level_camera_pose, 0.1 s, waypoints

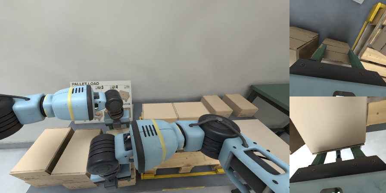R -101 476 120, 1 100 0, 99 -1 15, 70. L -129 475 332, 0 100 3, 99 0 14, 70. Base. Camera 616, 0 60 80, 100 0 0
R475619280501600500599499515070 L468619333500600503599500514070 B500500500

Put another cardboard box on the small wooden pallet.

R475619282500600501599500513070 L468620331500600501599500513070 B501500500
